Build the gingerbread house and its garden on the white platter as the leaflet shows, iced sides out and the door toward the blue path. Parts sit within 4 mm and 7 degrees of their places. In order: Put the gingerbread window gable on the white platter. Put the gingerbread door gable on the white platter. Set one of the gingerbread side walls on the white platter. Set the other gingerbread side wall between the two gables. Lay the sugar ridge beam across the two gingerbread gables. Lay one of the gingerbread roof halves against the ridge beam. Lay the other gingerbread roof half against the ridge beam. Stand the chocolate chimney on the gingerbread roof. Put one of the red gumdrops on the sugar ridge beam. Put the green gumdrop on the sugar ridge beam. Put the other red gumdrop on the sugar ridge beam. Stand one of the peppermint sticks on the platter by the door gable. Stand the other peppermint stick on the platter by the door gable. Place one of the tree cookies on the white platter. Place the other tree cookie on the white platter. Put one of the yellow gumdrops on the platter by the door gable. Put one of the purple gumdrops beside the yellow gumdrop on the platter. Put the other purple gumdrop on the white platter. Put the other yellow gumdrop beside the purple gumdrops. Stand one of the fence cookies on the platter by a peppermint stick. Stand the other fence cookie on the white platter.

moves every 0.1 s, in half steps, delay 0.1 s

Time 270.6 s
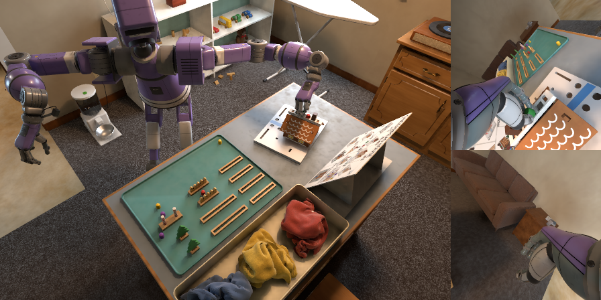C549 R327705418500600500458500409033t515522625i524571626m506571625r490540566e292662502 L586712486517596479568504573009t515466624i524440625m506444625r490457556e536674549

L502502500
L502504500
hold
hold
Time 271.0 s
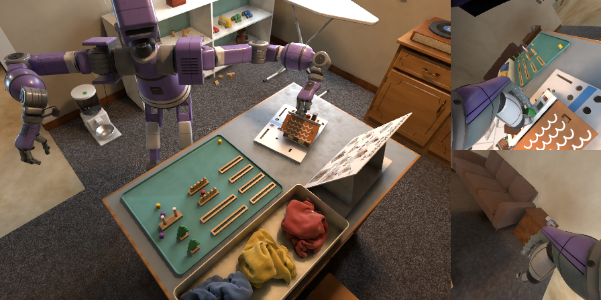C549 R327705418500600500458500409033t515522625i524571626m506571625r490540566e292662502 L587712486513597479568508573009t515466624i524440625m506444625r490457556e537674547

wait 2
L500502502
hold
L500502500t501493498i498505498m500502499
Lt500498500i499502500m500501500
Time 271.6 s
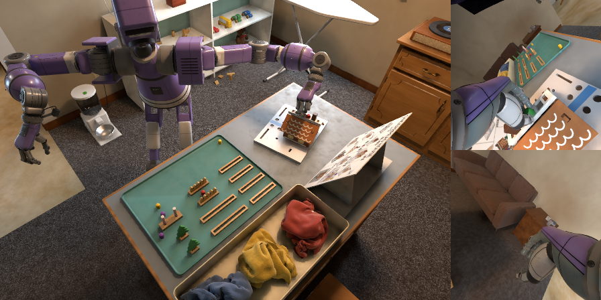C549 R327705418500600500458500409033t515522625i524571626m506571625r490540566e292662502 L587712486513597479568507573009t515466624i524440625m506444625r490457556e537674547

L500502500t500501500i500499500m500499500
Lt500501500i501498500m500498500
Lt500501500i501497500m500497500
Lt500502500i500497500m500497500
